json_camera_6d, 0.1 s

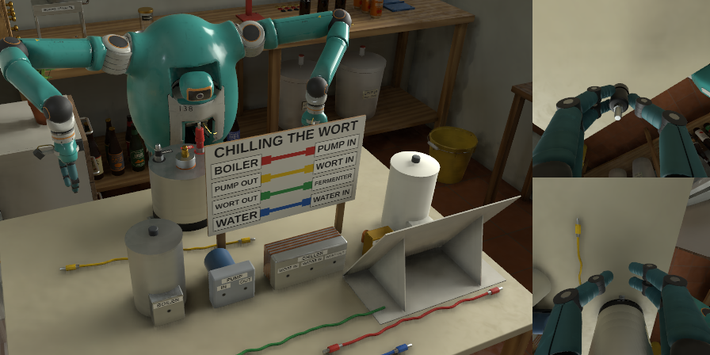R -546 18 1597, -2 84 55, -49 -49 72, 21, tips 0 -20 146, 12 19 147, -12 18 146. L 166 -107 2031, -2 84 55, -96 -17 22, 16, tips 0 16 145, 12 -16 146, -12 -17 146. Base. Camera 1877, 2 -84 -55
{"right": {"position": [-0.546, 0.018, 1.597], "rotation": [-0.874, 0.252, -0.416, -0.486, -0.489, 0.725], "gripper": 0.021, "thumb": [0.000, -0.020, 0.146], "index": [0.012, 0.019, 0.147], "middle": [-0.012, 0.018, 0.146]}, "left": {"position": [0.166, -0.107, 2.031], "rotation": [-0.282, 0.518, -0.808, -0.959, -0.172, 0.224], "gripper": 0.016, "thumb": [0.000, 0.016, 0.145], "index": [0.012, -0.016, 0.146], "middle": [-0.012, -0.017, 0.146]}, "base": [0.000, 0.000, 0.000]}

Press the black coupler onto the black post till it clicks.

{"right": {"position": [-0.546, 0.019, 1.597], "rotation": [-0.874, 0.252, -0.416, -0.486, -0.489, 0.725], "gripper": 0.021, "thumb": [0.000, -0.020, 0.145], "index": [0.012, 0.019, 0.147], "middle": [-0.012, 0.018, 0.146]}, "left": {"position": [0.126, -0.117, 1.996], "rotation": [-0.282, 0.524, -0.804, -0.959, -0.169, 0.227], "gripper": 0.001, "thumb": [0.000, 0.005, 0.140], "index": [0.012, -0.008, 0.144], "middle": [-0.012, -0.009, 0.144]}, "base": [0.000, 0.000, 0.000]}
